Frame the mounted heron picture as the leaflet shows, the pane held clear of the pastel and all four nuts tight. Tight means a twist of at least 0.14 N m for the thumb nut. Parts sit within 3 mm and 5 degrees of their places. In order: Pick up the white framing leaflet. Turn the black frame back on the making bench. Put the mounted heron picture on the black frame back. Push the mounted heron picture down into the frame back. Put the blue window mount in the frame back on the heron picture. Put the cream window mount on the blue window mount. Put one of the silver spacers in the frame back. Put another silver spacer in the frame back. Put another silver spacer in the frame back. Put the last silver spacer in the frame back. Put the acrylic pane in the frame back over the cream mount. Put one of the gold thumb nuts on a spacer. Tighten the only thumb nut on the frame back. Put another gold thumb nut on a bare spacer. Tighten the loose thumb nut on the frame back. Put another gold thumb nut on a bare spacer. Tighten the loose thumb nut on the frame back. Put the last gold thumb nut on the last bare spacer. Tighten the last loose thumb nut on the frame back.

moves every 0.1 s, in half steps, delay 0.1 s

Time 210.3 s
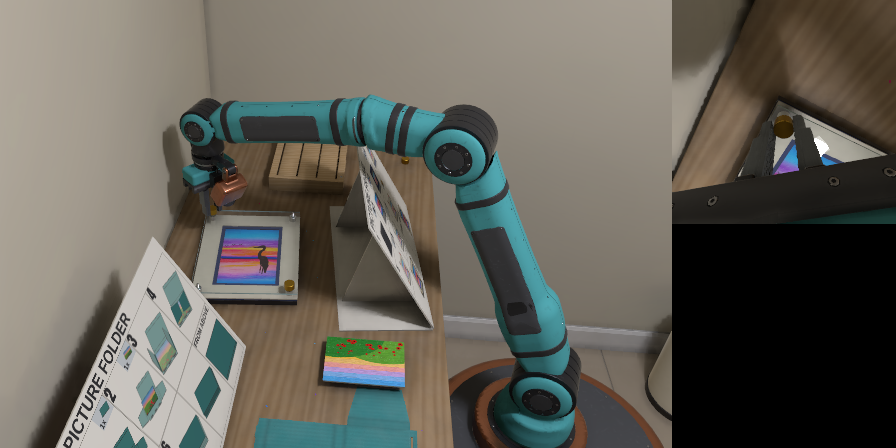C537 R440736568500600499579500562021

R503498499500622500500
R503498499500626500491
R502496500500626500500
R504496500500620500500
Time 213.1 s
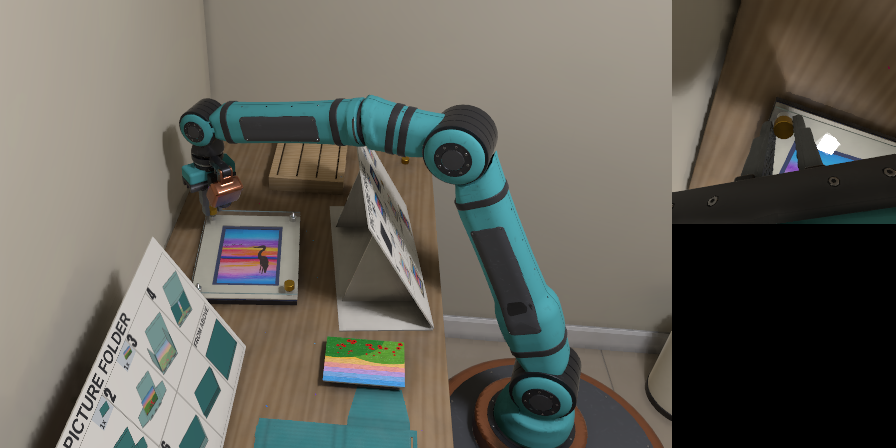C537 R440736568500600500587500549021

R503496499500626500500
R504496499500624500500
R504496500500612500508
R504496500500546500500
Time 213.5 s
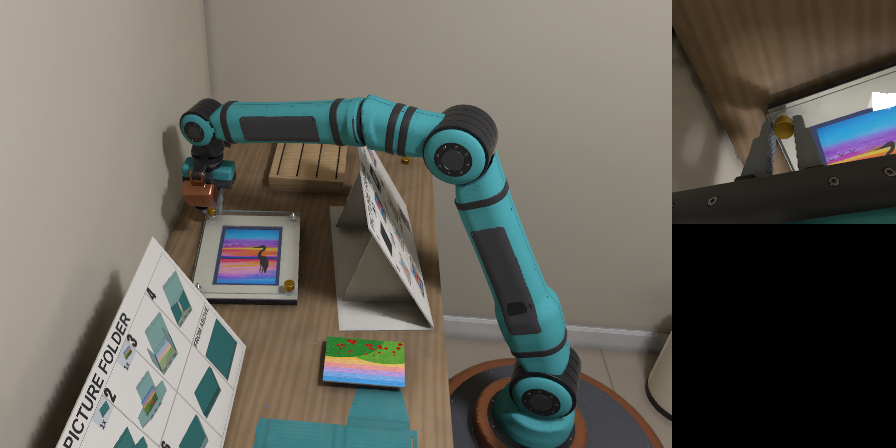C537 R440736568500600500598500481021

R504496499500472500514
R504496500500412500508
R502498499500386500500
R502498500500376500500
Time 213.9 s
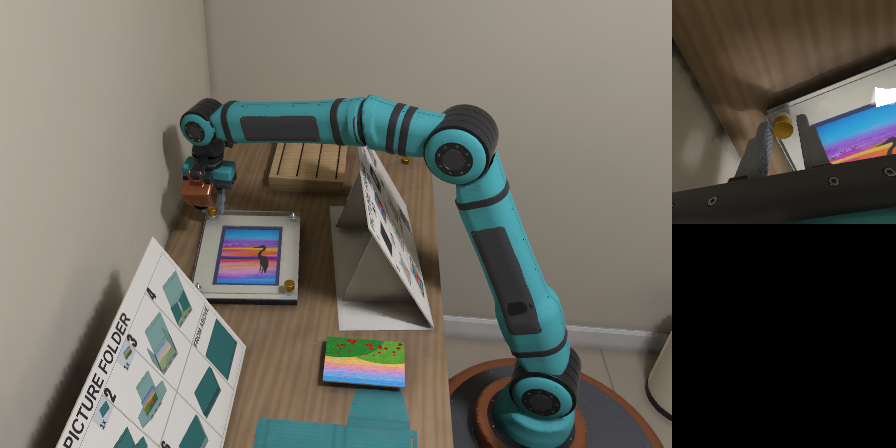C537 R441736568500600500600500493029

R502496500500374500500
R502496500500374500500
R502496501500388500495
R503498499500454500500
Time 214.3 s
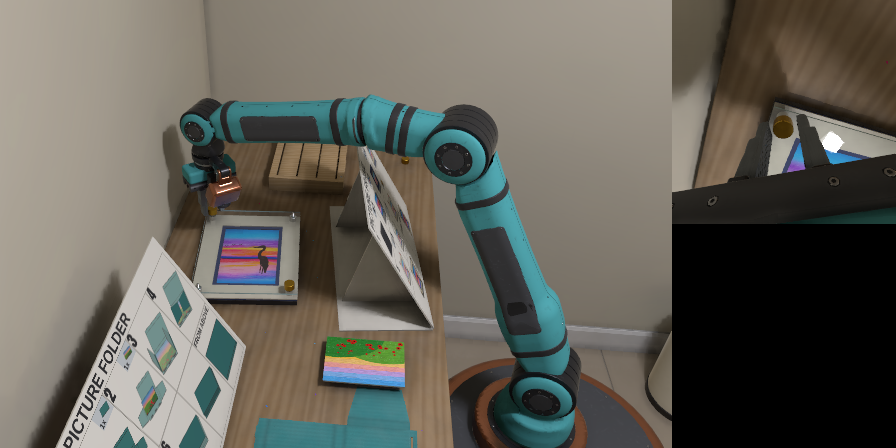C537 R441736568500600499581500559024

R503496500500530500489
R501496499500588500500
R503496500500616500500
R503496499500624500500
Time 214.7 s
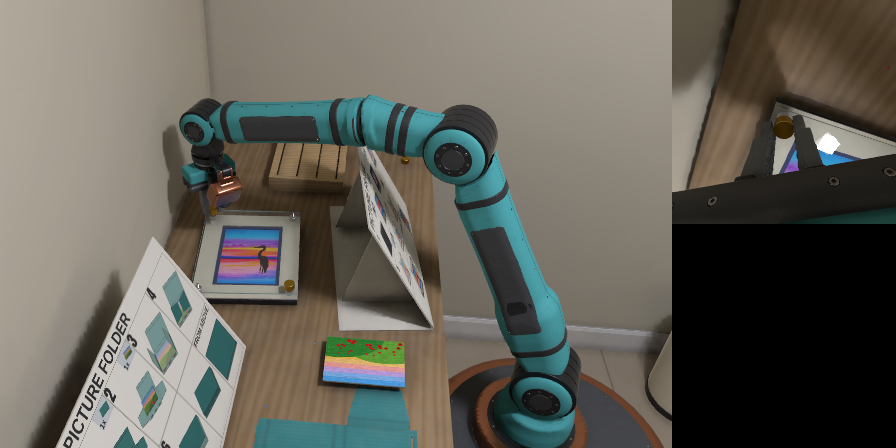C537 R440736568500600499587500549021

R503496499500626500491
R502496500500624500500
R502496500500612500508
R502496500500546500500
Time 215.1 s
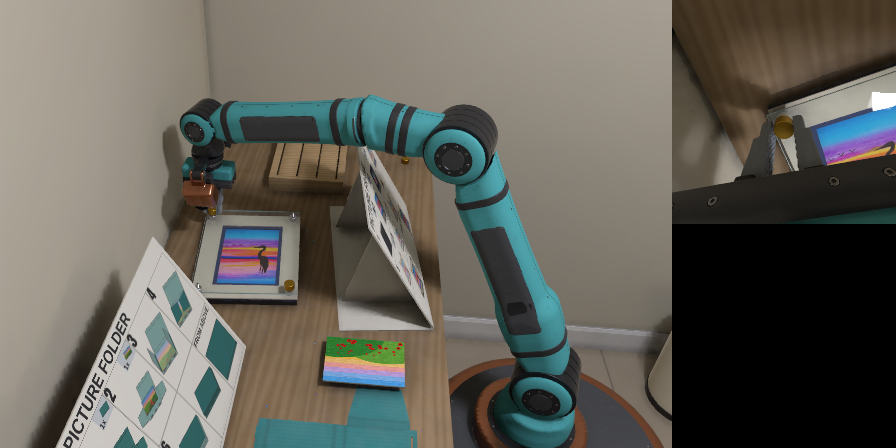C537 R440736568500600499598500481021

R502496499500472500514
R502496499500412500508
R502496499500386500500
R502498500500376500500
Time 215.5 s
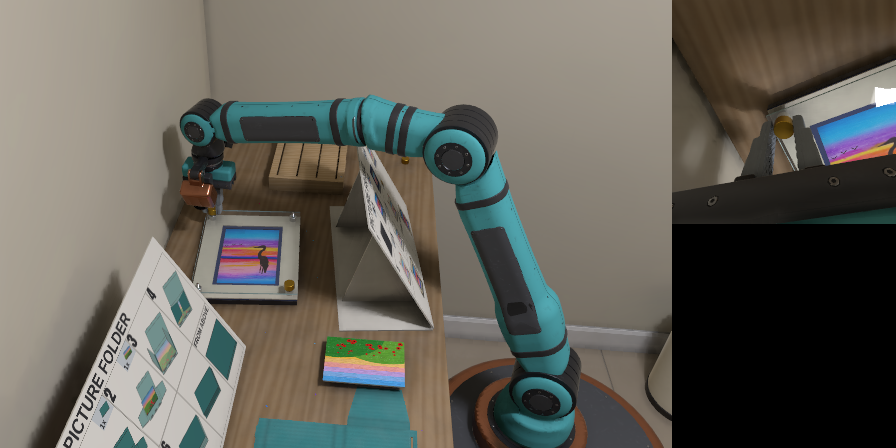C537 R440736568500600499600500493026

R502498500500374500500
R504498501500374500500
R503498499500388500495
R503496499500454500500
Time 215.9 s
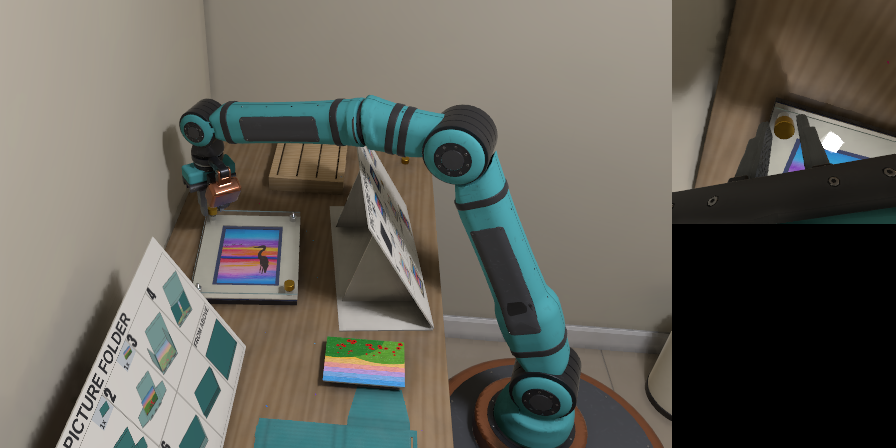C537 R440736568500600499581500559024

R503496500500530500489
R503496500500588500500
R503496500500614500500
R503496499500624500500
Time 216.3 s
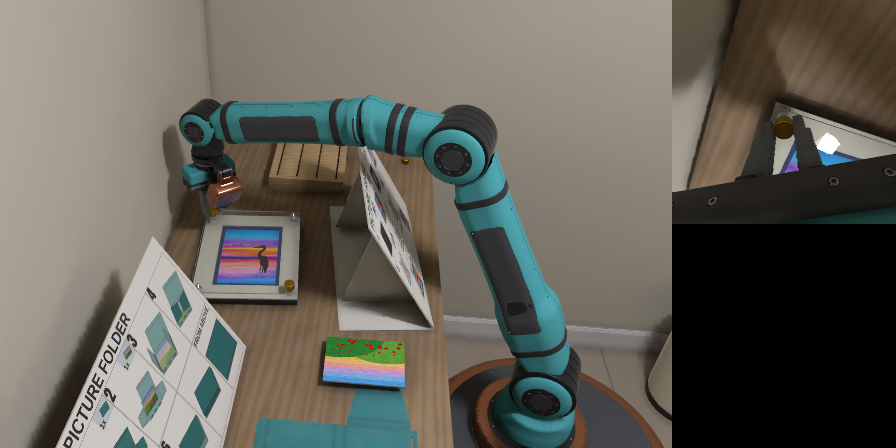C537 R440736568500600499587500549021

R503496499502626501492
R502496499502626500500
R502496500500618500500
R502496500500586500500
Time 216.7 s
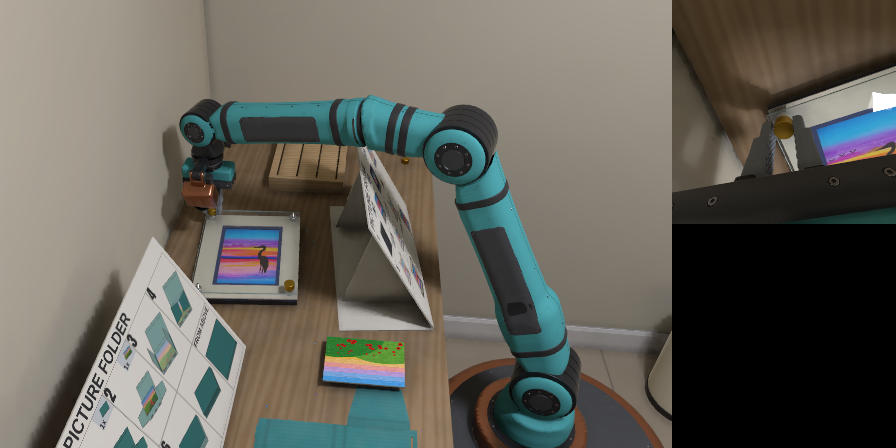C537 R440736568500600500598500480021

hold
hold
hold
hold
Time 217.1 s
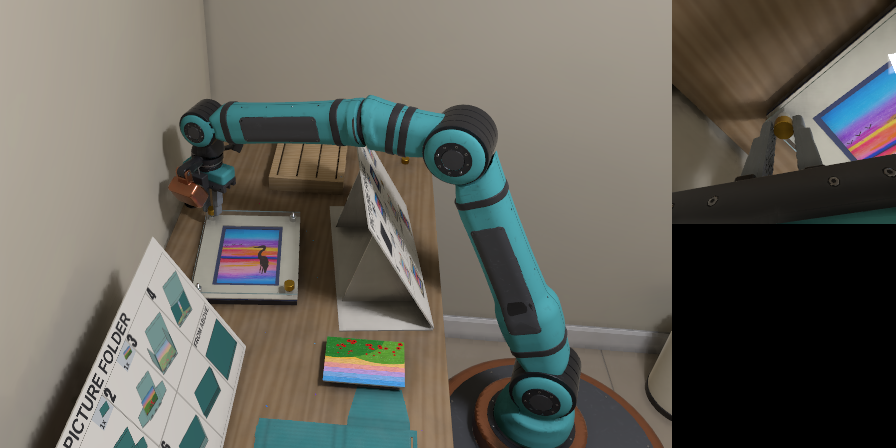C537 R440736568500600500588500453021

hold
R502496499500462500515
R502496499500422500508
R502496499500390500500
R502496499500378500500
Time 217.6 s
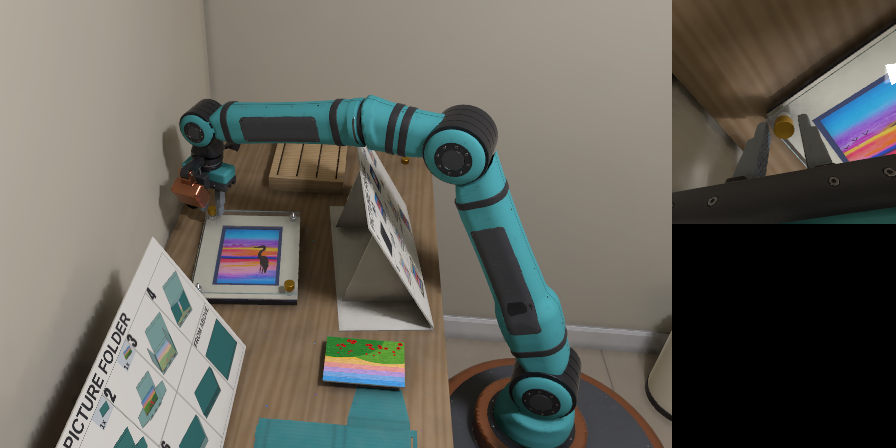C537 R440736568500600500595500468029

R502496500500376500500
R502498500500376500500
R504498501500376500500
R504498501500388500495
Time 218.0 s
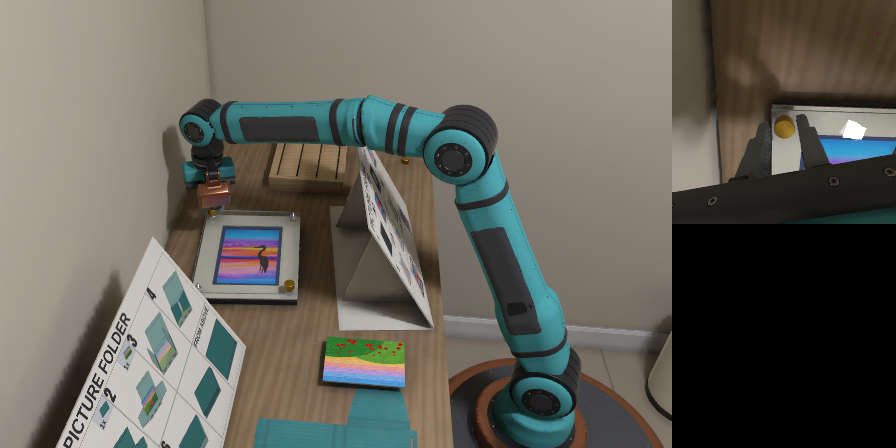C537 R440736568500600500593500536029

R504496500500454500500
R503496500500528500490
R501498499500588500500
R501498499500614500500
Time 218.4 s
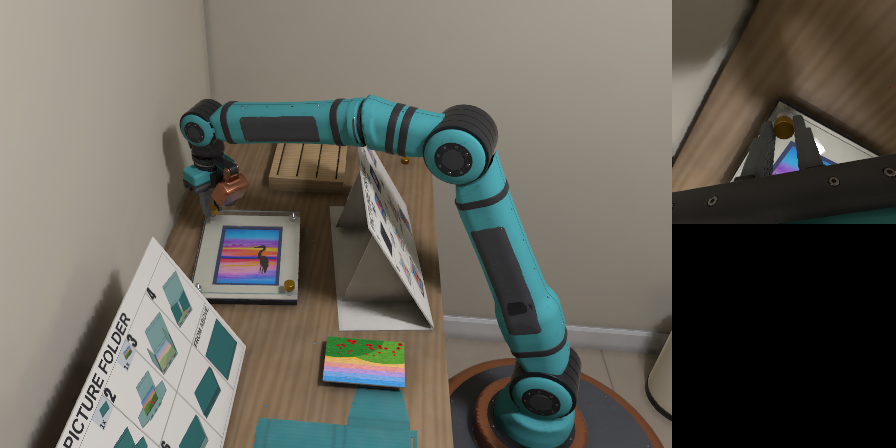C537 R440736568500600500574500567021

R501498498500624500500
R503496499500626500500
R502496500500626500490
R502496500500612500508
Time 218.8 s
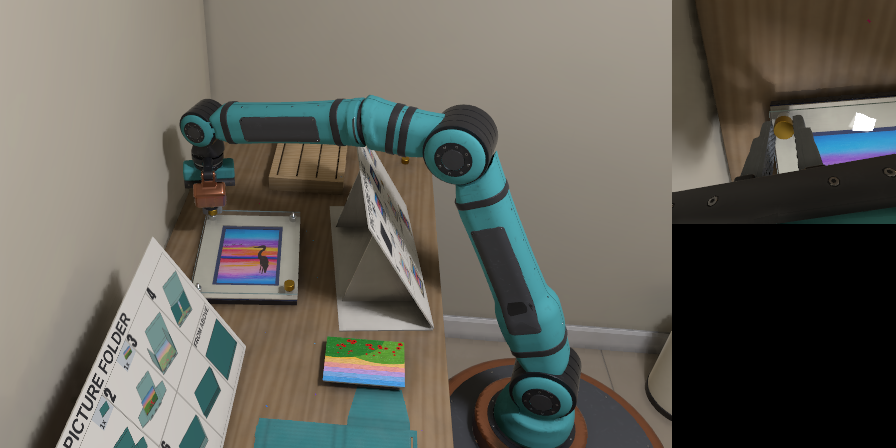C537 R440736568500600500600500507021

R502496500500546500500
R502496499500470500514
R502496499501412502508
R504496499500386500500
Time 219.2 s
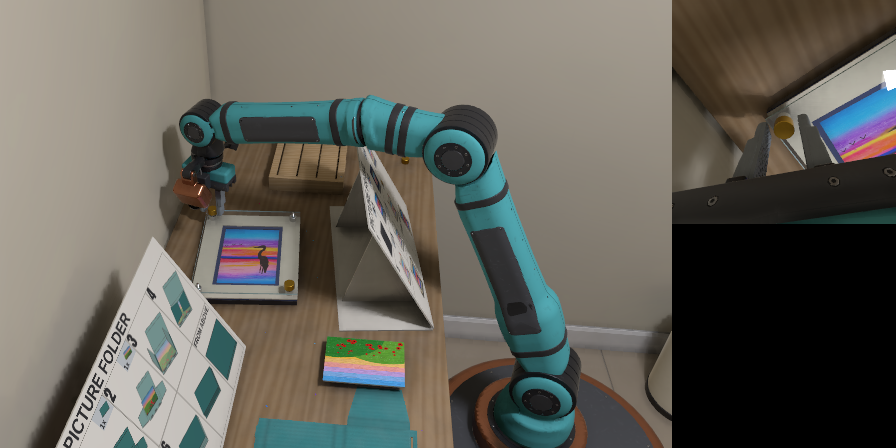C537 R440736568500600500596500471035

R504496499500378500500
R502498500500376500500
R502498500500374500500
R503498499500388500495
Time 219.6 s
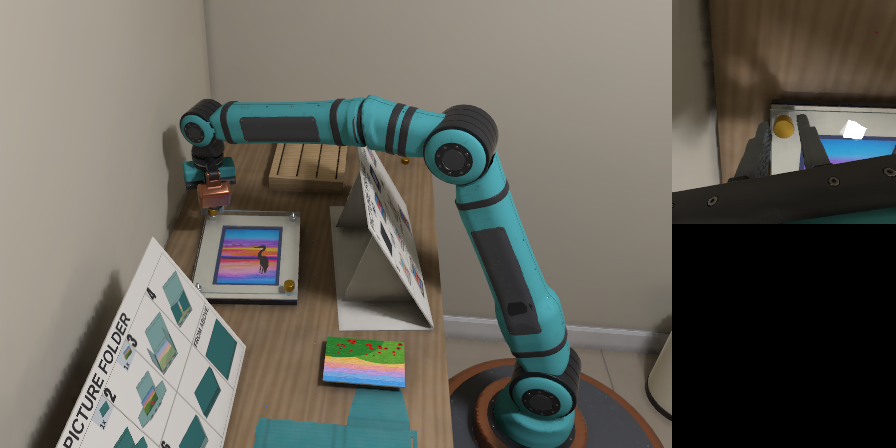C537 R440736568500600500593500536030

R503496499500452500500
R503496500500530500489
R503496500500588500500
R503496500500616500500
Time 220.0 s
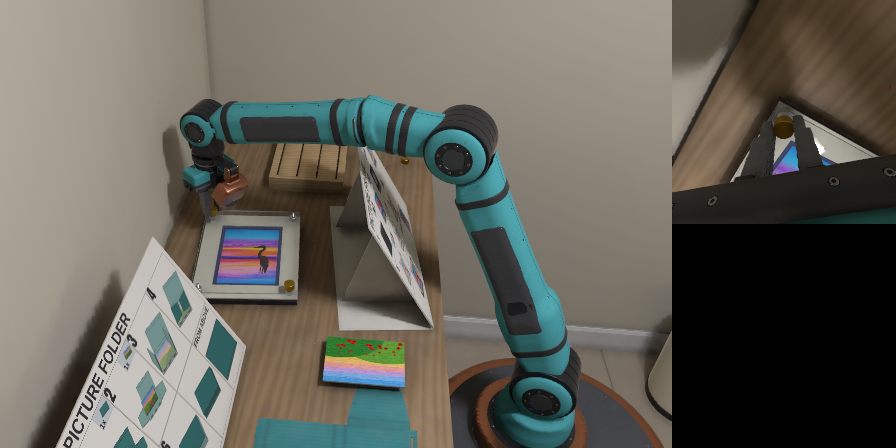C537 R440736568500600500574500567021

R503496499500624500500
R503496499500626500492
R502496499500624500500
R502496500500612500508
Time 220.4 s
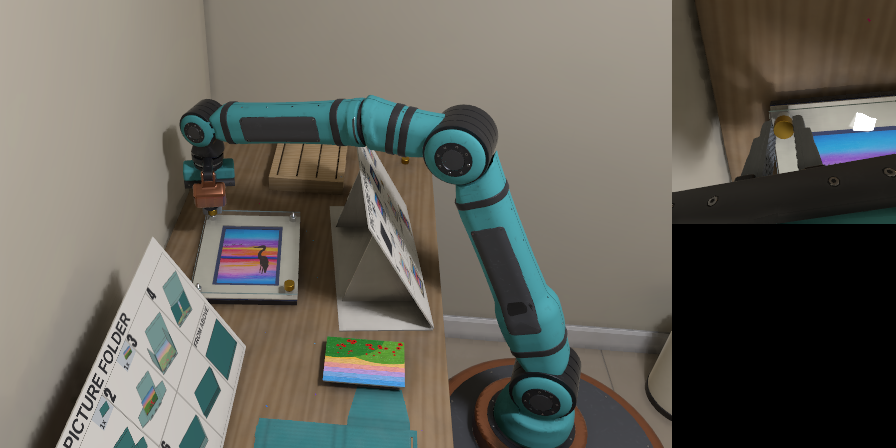C537 R440736568500600500600500507021

R504496500500546500500
R504496499500470500514
R504496499500412500508
R502498499500386500500
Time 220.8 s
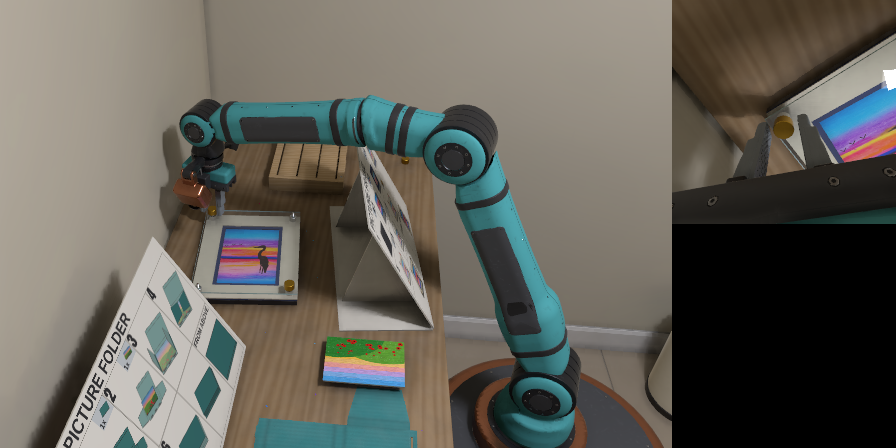C537 R441736568500600500596500471035

R502498500500378500500
R502498500500374500500
R502496500500374500500
R502496501500388500495
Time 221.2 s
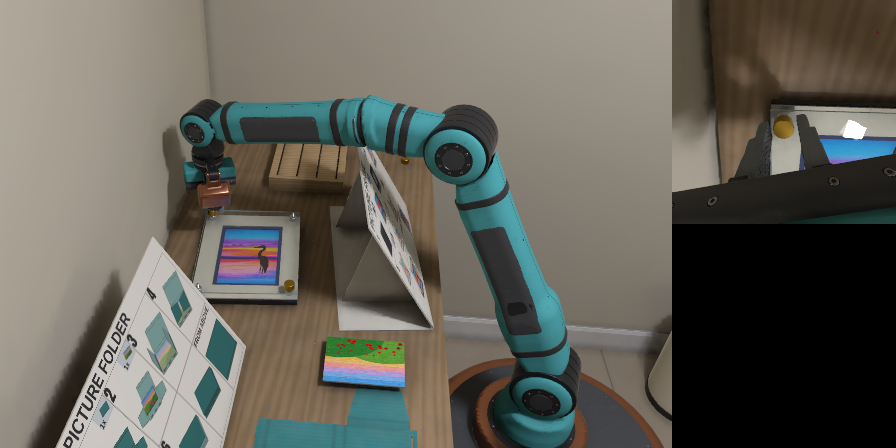C537 R441736568500600500593500536029

R503496499500454500500
R503498500500530500489
R503498500500588500500
R503498500500614500500
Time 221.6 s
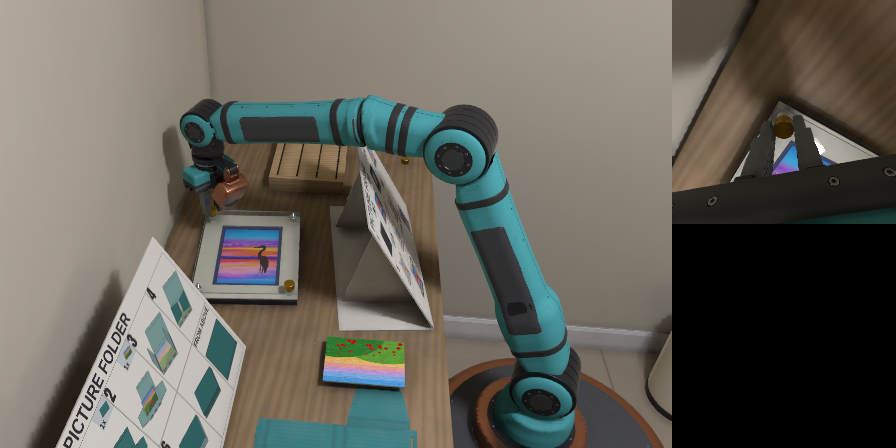C537 R440736568500600500574500567021

R503498499500624500500
R503498499500626500491
R502498500500626500500
R502498500500618500500
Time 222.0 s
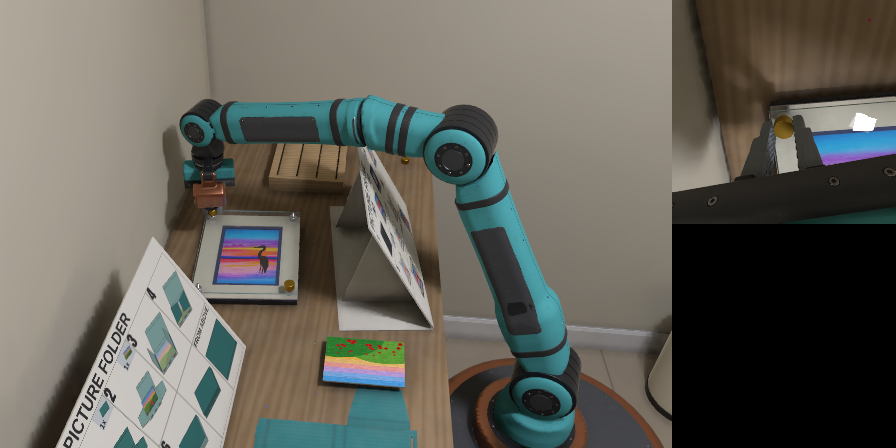C537 R440736568500600500600500507021

R502496500500586500500
hold
hold
hold
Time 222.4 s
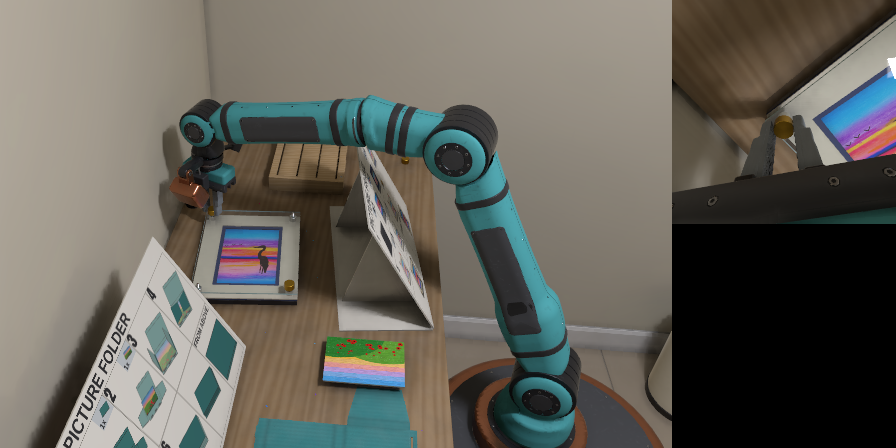C537 R440736568500600500589500455021

hold
hold
R503498501500462500515
R503498501500422500508
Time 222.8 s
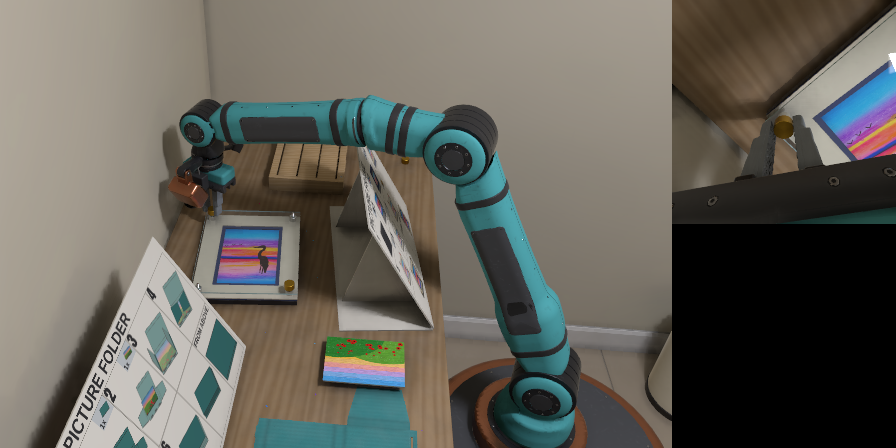C537 R440736568500600500589500454023

R503498501500390500500
R504496501500378500500
R504496499500376500500
R504496500500376500500
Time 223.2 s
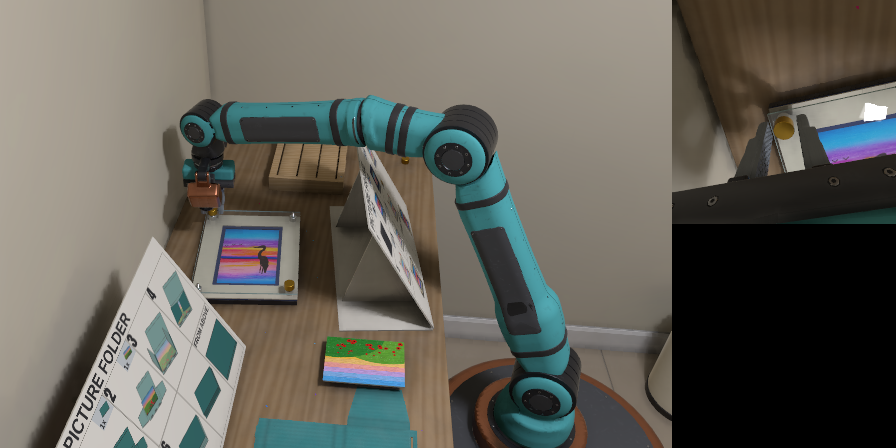C537 R440736568500600500599500511029

R502496498500376500500
R503496499500388500495
R501496498500454500500
R501496498500530500489
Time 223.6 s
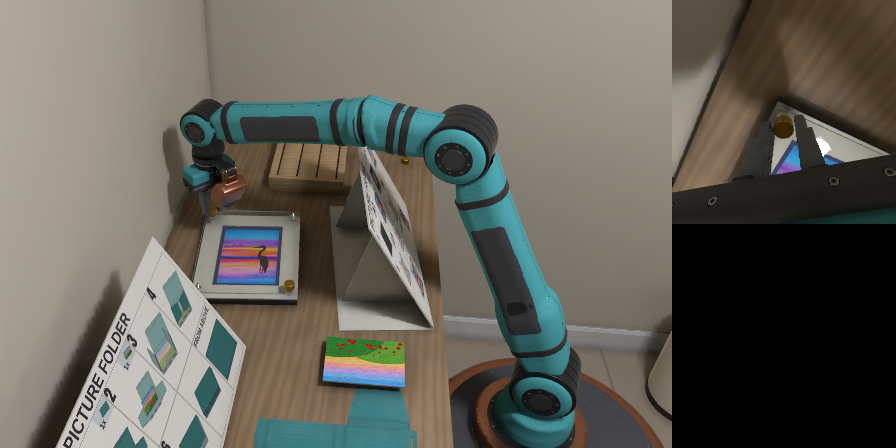C537 R441736568500600500572500570024

R501498499500588500500
R501498499500614500500
R503498499500622500500
R503496499500626500492
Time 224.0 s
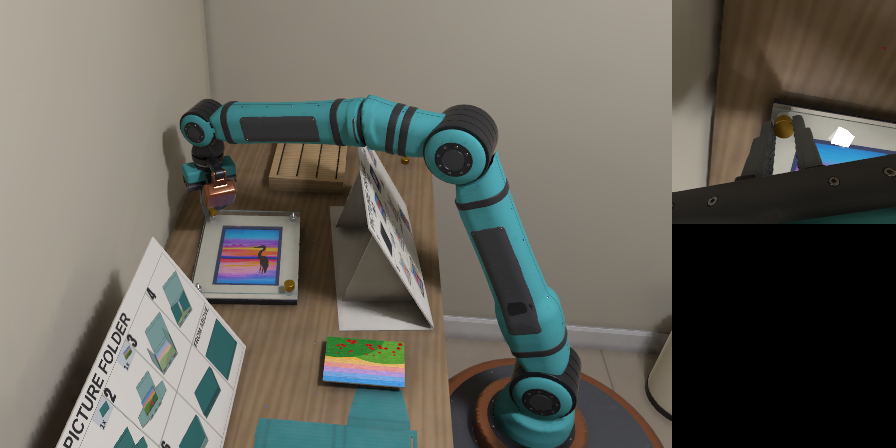C537 R440736568500600500594500533021

R502496499500626500500
R502498500500612500508
R504498500500546500500
R504498499500470500514
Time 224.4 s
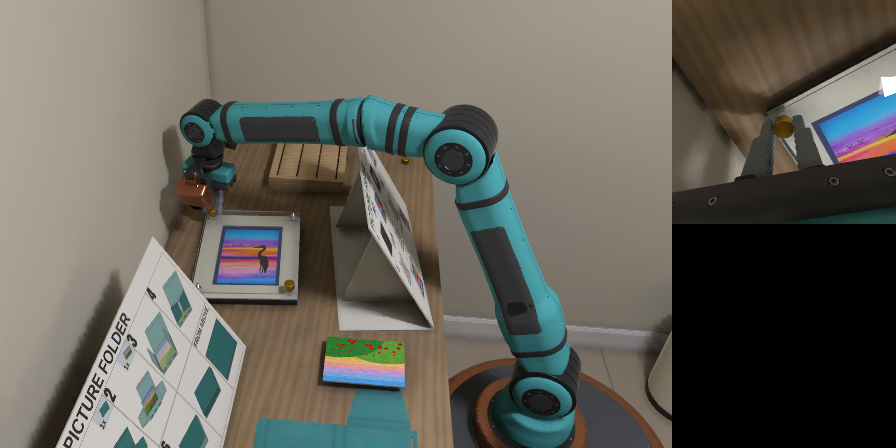C537 R440736568500600500594500467021

R504498500500412500508
R502496501500386500500
R502496502500378500500
R502496500500376500500
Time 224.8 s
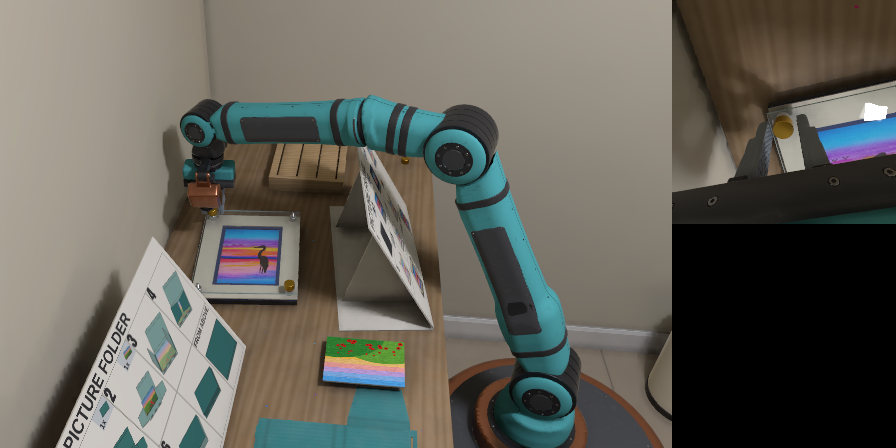C537 R441736568500600500599500510029

R502496500500374500500
R502496501500388500495
R502496501500452500500
R503496500500530500489
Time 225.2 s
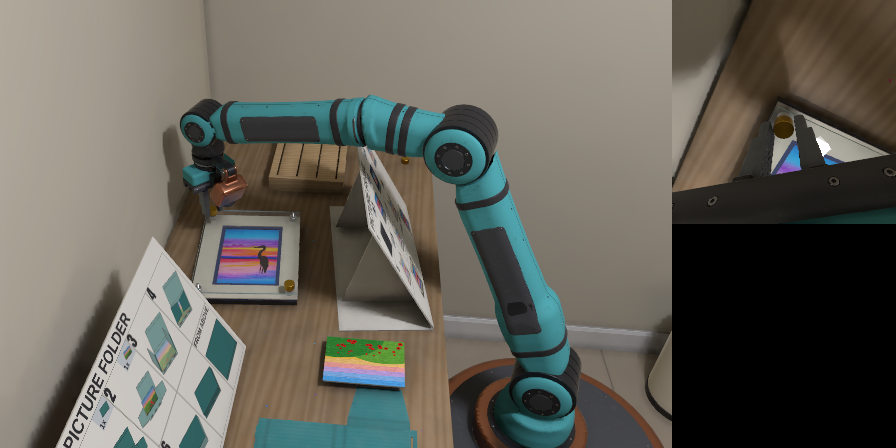C537 R441736568500600500572500570024

R501496499500588500500
R503496500500616500500
R503498499500624500500
R503498499500624500500
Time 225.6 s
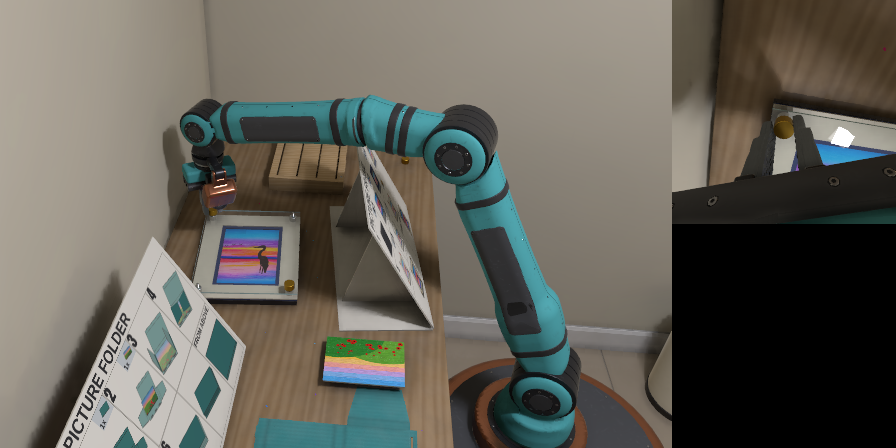C537 R440736568500600500595500533021

R502498499500624500500
R502496500500612500508
R502498500500548500500
R502498499500472500514
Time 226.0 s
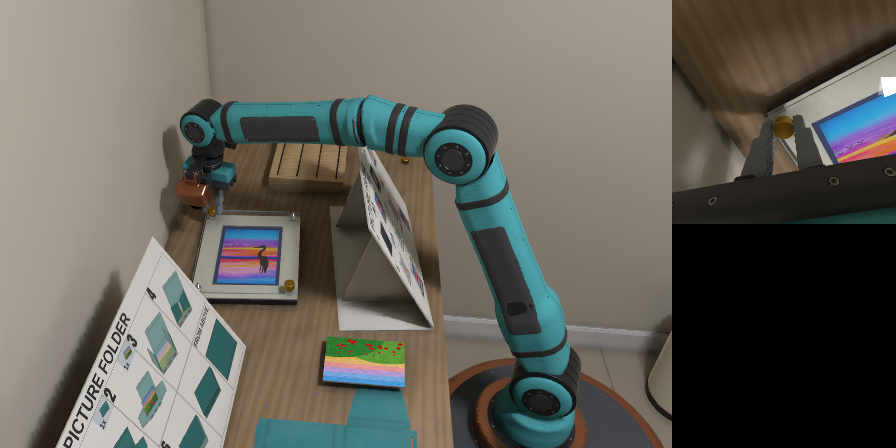C537 R440736568500600500594500467022

R502498499500412500508
R502496499500384500500
R504496499500376500500
R504496500500374500500
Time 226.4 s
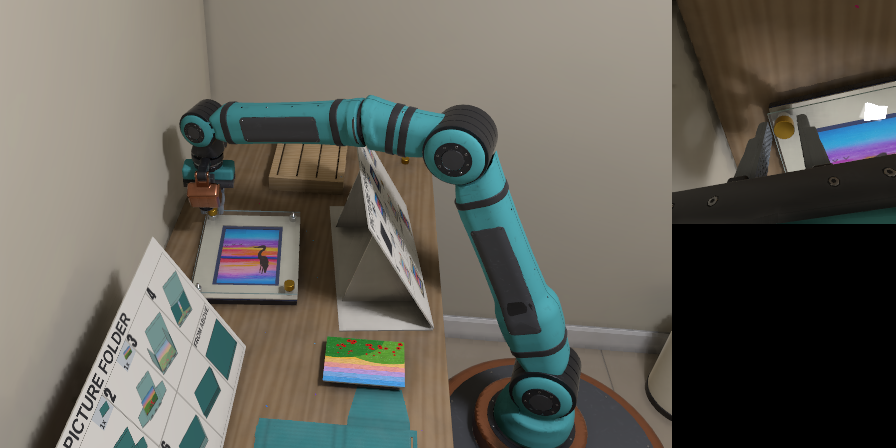C537 R440737568500600500599500510030

R504496499500376500500
R503496499500388500495
R503496499500454500500
R503498500500530500489
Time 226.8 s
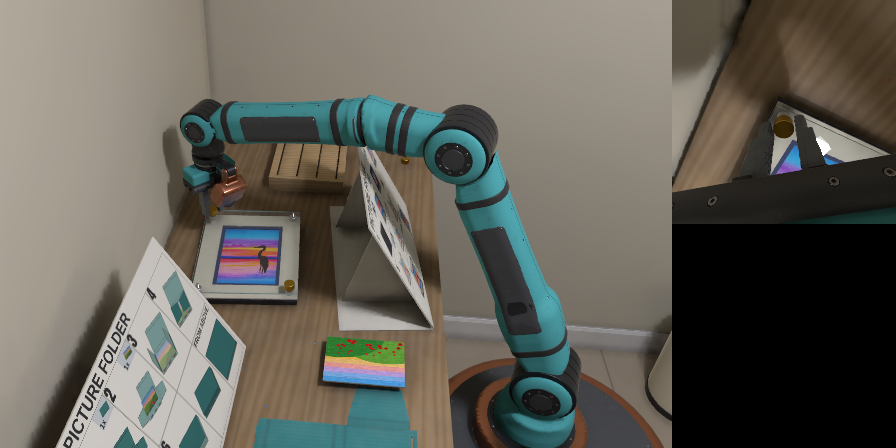C537 R441736568500600500572500570025

R503498500500588500500
R503498500500614500500
R503498499500622500500
R503498499500626500492
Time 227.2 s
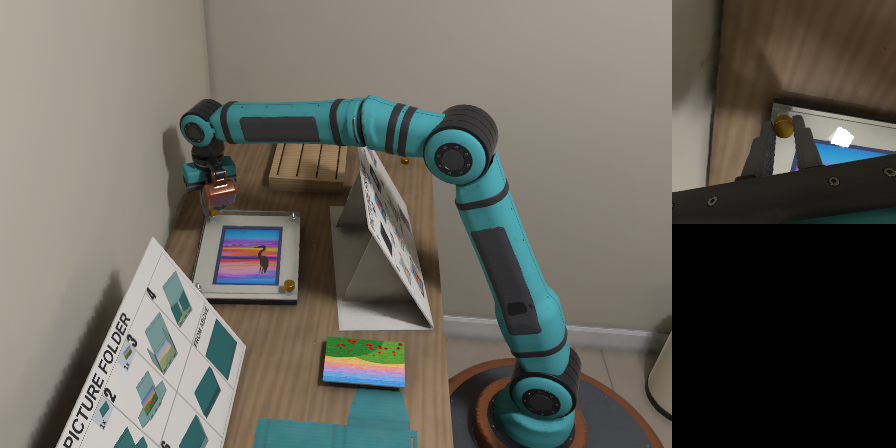C537 R441736568500600500594500533021

R502498500500626500500
R502498500500620500500
R502498500500586500500
hold
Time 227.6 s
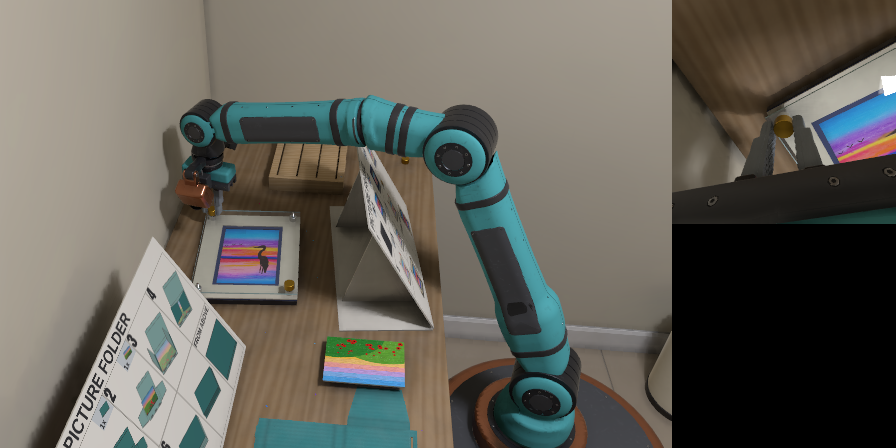C537 R440736568500600500594500465021

R504498500500518500500
hold
hold
hold
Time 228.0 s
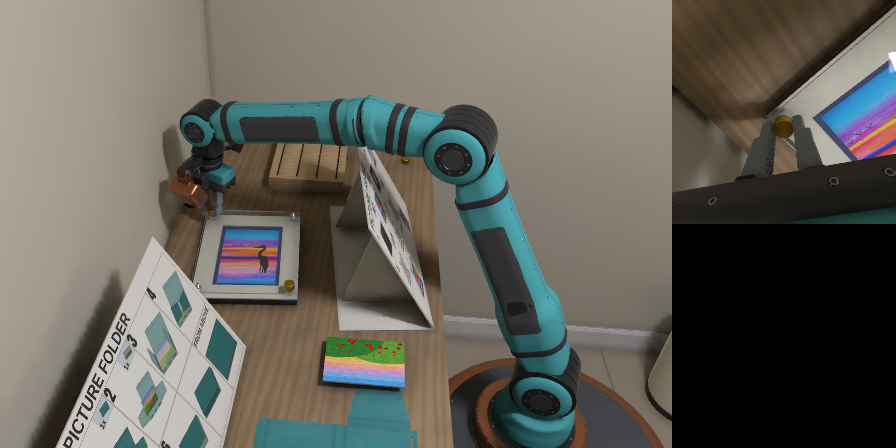C537 R440736568500600500588500453021

R502496499
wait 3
R503498501500460500515
R504498500500420500508
R504498500500390500500
R504496499500380500500
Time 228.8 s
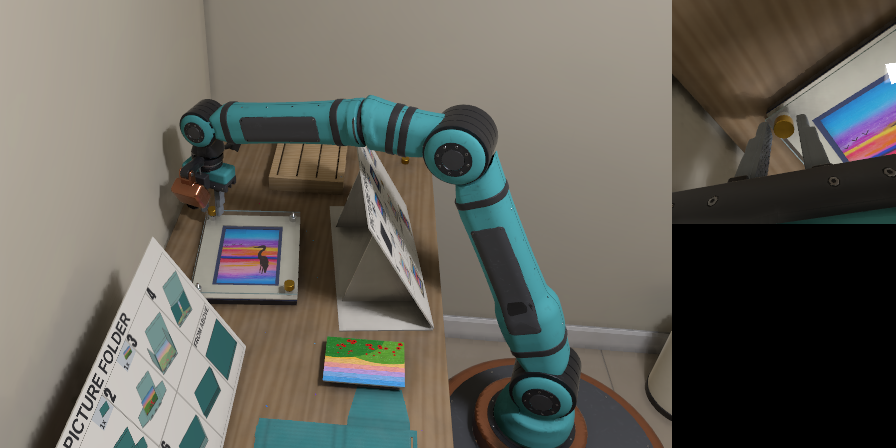C537 R440737568500600500595500468029

R502496500500376500500
R502498500500374500500
R502498500500374500500
R502496501500388500495
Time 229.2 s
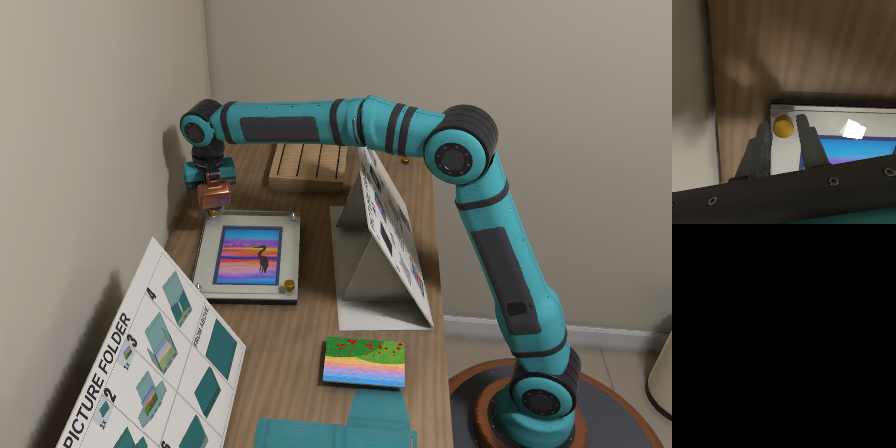C537 R441737568500600500593500536029

R503496499500454500500
R503496500500530500489
R503498500500588500500
R503498500500616500500
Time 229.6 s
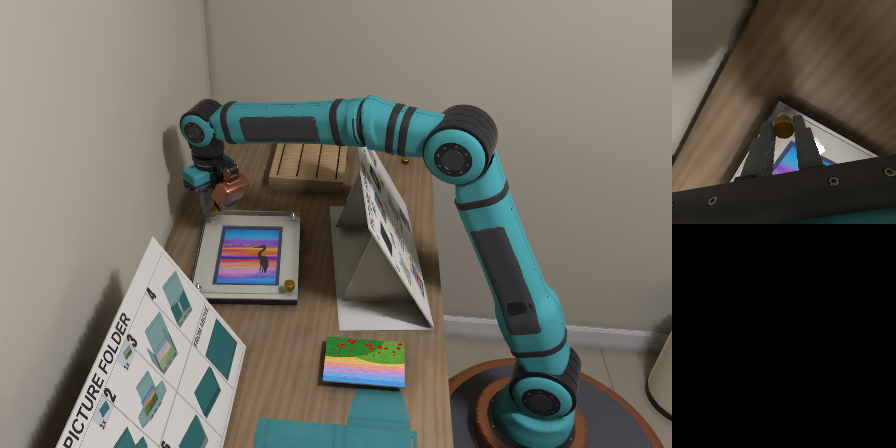C537 R441737568500600500574500567021

R503498499500624500500
R503498499500626500500
R502498500500624500500
R502498500500612500508
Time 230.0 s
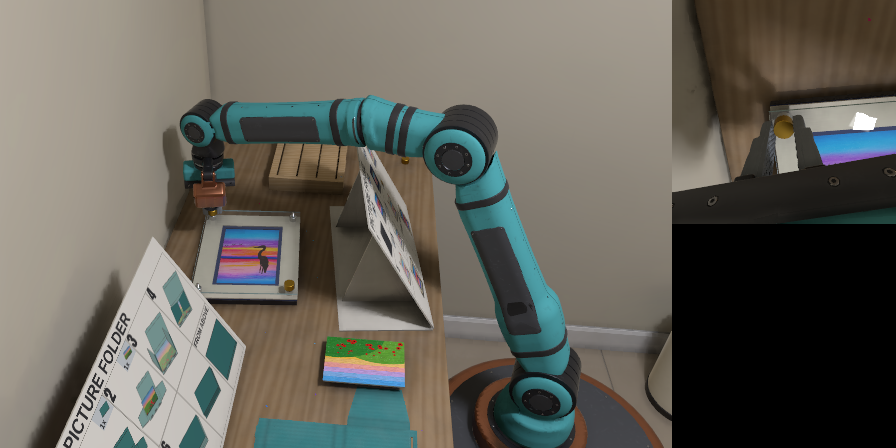C537 R440737568500600500600500507021

R502498500500546500500
R502496499500470500514
R502496499500412500508
R502496499500386500500
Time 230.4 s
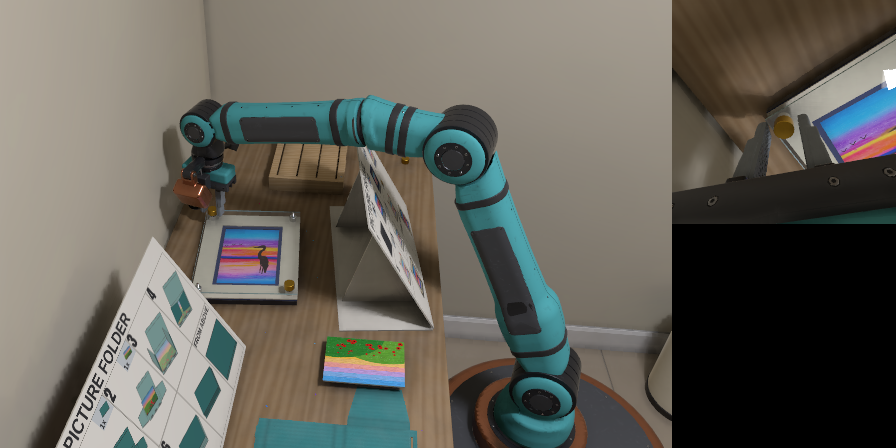C537 R440737568500600500596500471035

R504498499500378500500
R504498500500374500500
R504498501500374500500
R503496499500388500495
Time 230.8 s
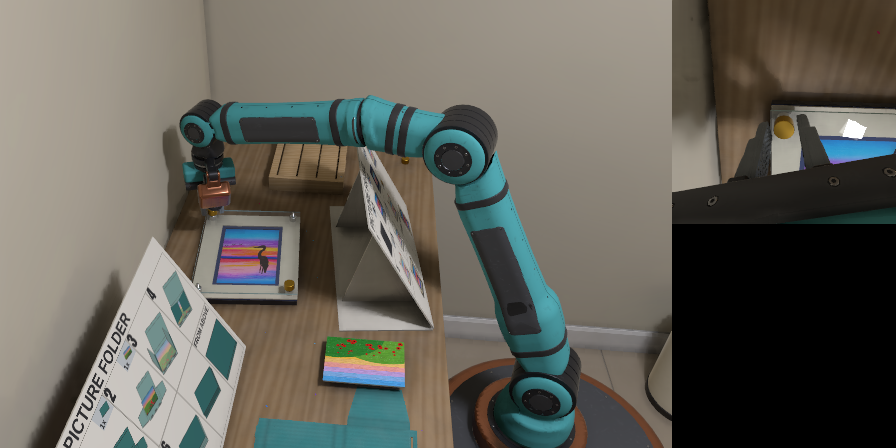C537 R440737568500600500593500536030

R503496499500454500500
R501496498500530500489
R501496499500588500500
R501496499500614500500
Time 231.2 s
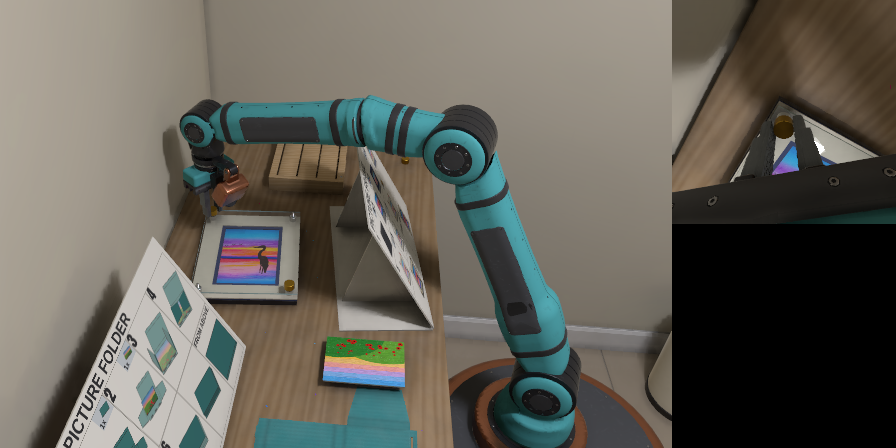C537 R441737568500600499574500567021

R501496498500624500500
R502496501500626500492
R502496500500626500500
R502496500500612500508
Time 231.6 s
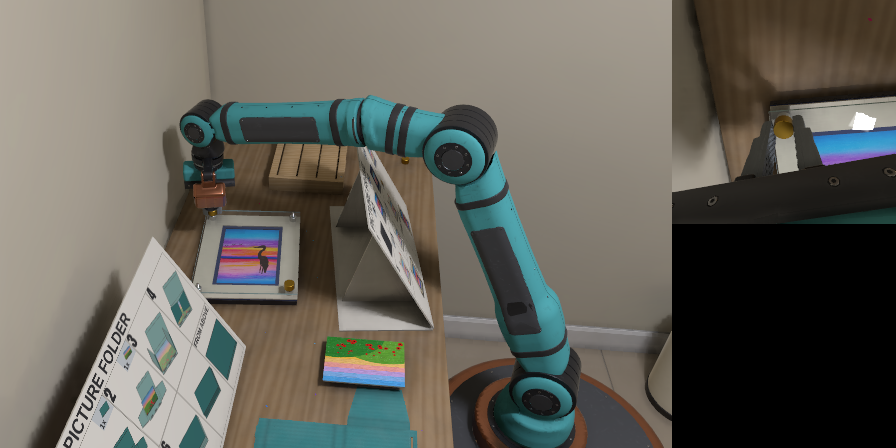C537 R440737568500600499600500507021

R502496500500546500500
R502496501500470500514
R503496501500412500508
R504498499500386500500
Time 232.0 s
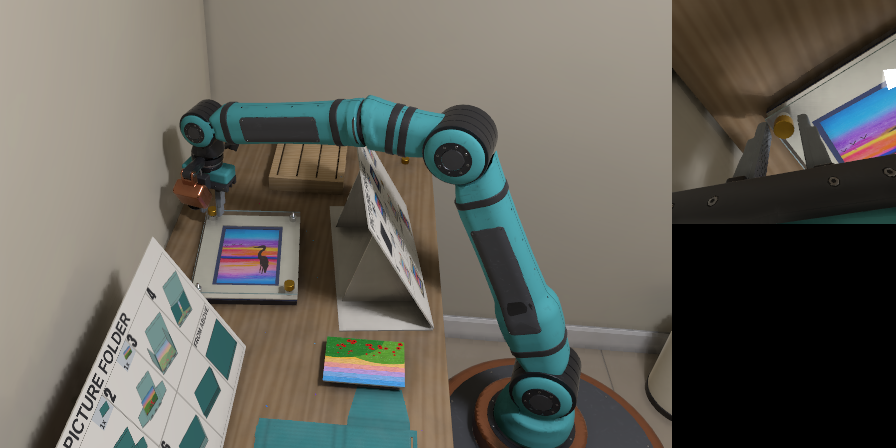C537 R440737568500600500596500471035

R504498499500378500500
R502496498500374500500
R502496500500374500500
R502496501500388500495
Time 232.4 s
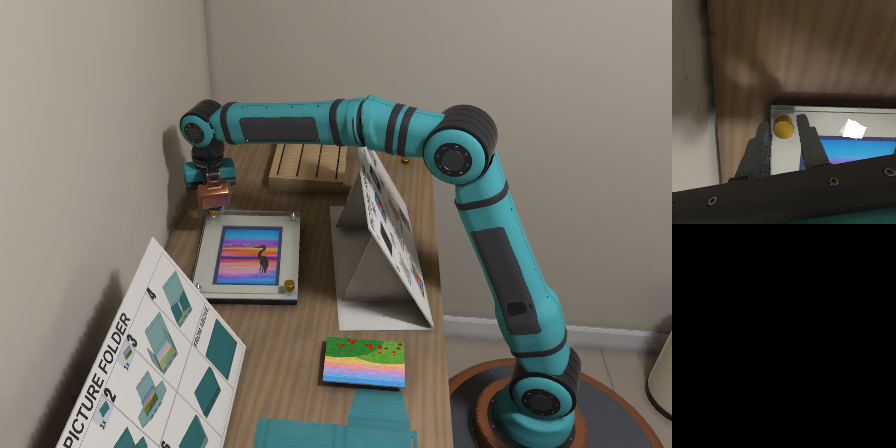C537 R441737568500600499593500536029

R503498499500454500500
R503496500500530500489
R503496500500588500500
R503496500500614500500
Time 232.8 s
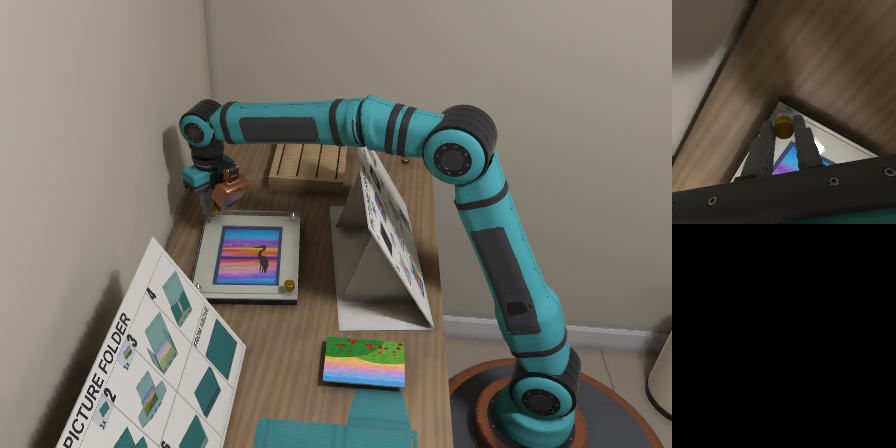C537 R440737568500600499575500567021

R503496499500622500500
R502496501500626500500
R502496500500626500500
R502496500500620500500
